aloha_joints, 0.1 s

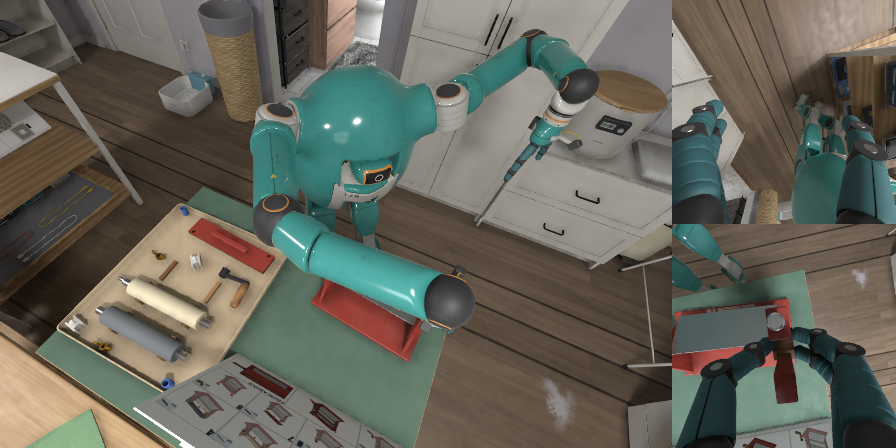R joints 116 38 -72 59 117 -94 10, 556 -12 156, -22 29 -93, 77 63 1, 18, tips 0 -19 146, 12 16 146, -12 17 146. L joints 113 137 -73 136 -62 98 -38, 240 420 182, 0 0 -100, 42 -91 0, 126, tips 0 75 145, 12 -74 147, -12 -74 147. Torso joints 426. Base. Camera 725 -290 782, -55 19 -81, 27 96 5
[1.980, 2.391, -1.277, 2.373, -1.076, 1.711, -0.667, 1.00, 0.000, 0.075, 0.145, 0.012, -0.074, 0.147, -0.012, -0.074, 0.147, 2.019, 0.662, -1.263, 1.037, 2.046, -1.642, 0.177, 0.14, 0.000, -0.019, 0.146, 0.012, 0.016, 0.146, -0.012, 0.017, 0.146, 0.426, 0.000, 0.000, 0.000]

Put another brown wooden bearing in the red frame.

[1.980, 2.391, -1.276, 2.374, -1.075, 1.711, -0.667, 1.00, 0.000, 0.075, 0.145, 0.012, -0.074, 0.147, -0.012, -0.074, 0.147, 2.005, 0.664, -1.259, 1.044, 2.044, -1.634, 0.166, 0.02, 0.000, -0.004, 0.140, 0.012, 0.004, 0.141, -0.012, 0.006, 0.142, 0.426, 0.000, 0.000, 0.000]
